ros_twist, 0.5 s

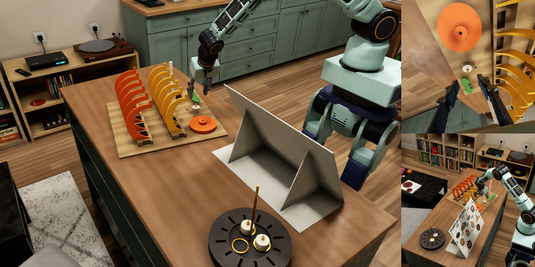R 477 -389 117, -11 -45 -89, 97 -24 0, 53. Base. Camera 1099 568 716, -45 -68 -58, -83 55 0

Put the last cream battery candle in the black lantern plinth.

twist: {linear: {x: -0.001, y: -0.025, z: -0.110}, angular: {x: 0.00, y: 0.00, z: 0.00}}
gripper: {position: 0.053}
cmd_vel: {linear: {x: 0.000, y: 0.000}, angular: {z: 0.000}}
